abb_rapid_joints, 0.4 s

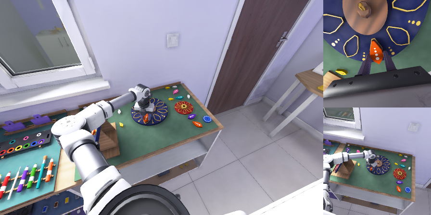R joints -34 86 101 88 94 79 152, 792 -96 804, 1 0 -100, -45 -89 0, 35. Torso joints 647. Base. Camera 247 -25 1441, 67 -22 -71, -31 -95 0
MoveAbsJ [-34.1,86.0,100.6,87.9,93.9,78.9,152.3], vmax, fine, tool0;
g_MoveTo 34.5;
Set_torso [647.4];
Set_base [0.0,0.0,0.0];

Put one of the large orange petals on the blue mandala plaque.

MoveAbsJ [-33.9,85.4,100.8,87.0,93.6,78.7,153.5], vmax, fine, tool0;
g_MoveTo 24.0;
